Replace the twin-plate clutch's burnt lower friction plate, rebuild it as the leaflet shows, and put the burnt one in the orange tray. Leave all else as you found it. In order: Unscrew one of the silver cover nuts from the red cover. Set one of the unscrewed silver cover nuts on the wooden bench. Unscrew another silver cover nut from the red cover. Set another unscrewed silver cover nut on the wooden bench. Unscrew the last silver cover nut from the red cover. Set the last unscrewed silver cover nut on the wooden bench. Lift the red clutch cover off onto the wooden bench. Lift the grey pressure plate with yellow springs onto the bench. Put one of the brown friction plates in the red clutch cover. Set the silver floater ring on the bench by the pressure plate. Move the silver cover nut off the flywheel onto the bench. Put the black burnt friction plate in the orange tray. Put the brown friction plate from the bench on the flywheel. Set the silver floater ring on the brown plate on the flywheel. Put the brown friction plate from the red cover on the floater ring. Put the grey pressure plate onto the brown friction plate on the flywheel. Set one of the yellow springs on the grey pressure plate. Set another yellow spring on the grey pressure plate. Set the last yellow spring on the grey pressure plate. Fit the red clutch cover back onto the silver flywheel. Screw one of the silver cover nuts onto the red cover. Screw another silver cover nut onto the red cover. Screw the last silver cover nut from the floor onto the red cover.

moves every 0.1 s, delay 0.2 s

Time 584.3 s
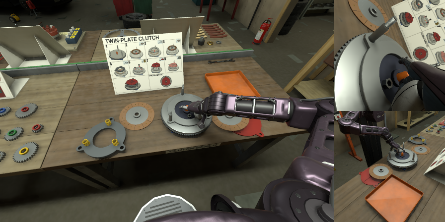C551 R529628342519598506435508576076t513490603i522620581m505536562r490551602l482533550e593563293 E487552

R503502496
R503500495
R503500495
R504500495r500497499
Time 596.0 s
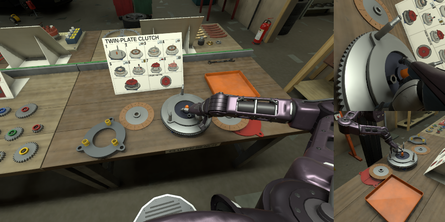C551 R530628339521598502436512575047t514519606i522620581m505536562r488559605l482533550e594562293 E487552

R497495503500500499500
R497495504
hold
R497496503
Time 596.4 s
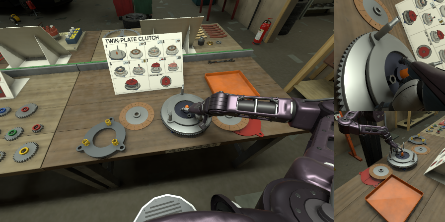C551 R530627339522598502435513575047t514519606i522620581m505536562r488559605l482533550e594562293 E487552

hold
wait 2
R497496503500500500500
R497495503
R496495503500500499500
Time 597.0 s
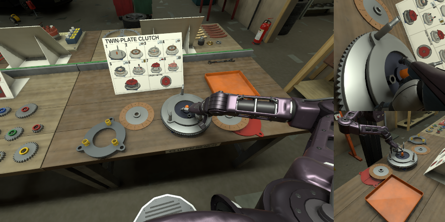C551 R530627339522598501435513575047t515519606i522620581m505536562r488559605l482533550e594562293 E487552

hold
R497495503
R497494503500500499500
hold
